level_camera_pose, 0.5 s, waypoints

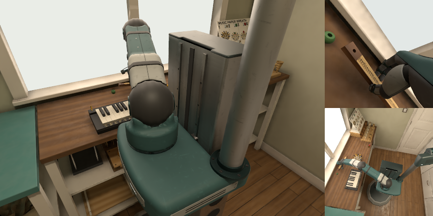R -182 524 1139, 19 98 9, -46 0 89, 19, tips 15 31 124, 22 64 125, 4 65 125. Base. Camera 574, 0 54 84, 100 0 0
R455631535519598509454500589019t500500500i500500500m500500500 B500500500

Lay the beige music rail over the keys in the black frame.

R455631535519598509455500589004t502518494i499489497m500494497 B604494430
